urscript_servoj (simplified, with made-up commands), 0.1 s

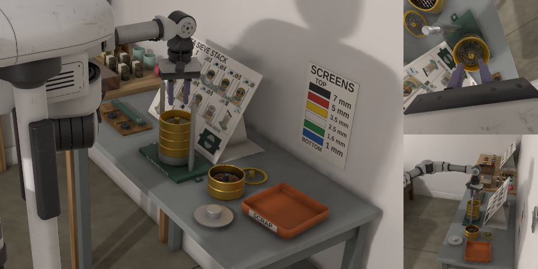R joints -73 92 89 78 88 92 106, 742 334 206, 0 0 -100, -93 36 0, 33. Torso joints 683. Base. Camera -233 -1020 959, 55 70 -46, 80 -60 5
servoj([-1.2672, 1.6061, 1.5478, 1.3588, 1.5385, 1.6046, 1.8480])
rq_move(178)
set_torso([0.683])
set_base([0.000, 0.000, 0.0000])

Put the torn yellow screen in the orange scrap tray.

servoj([-1.2704, 1.5562, 1.5909, 1.3679, 1.5798, 1.5497, 1.8438])
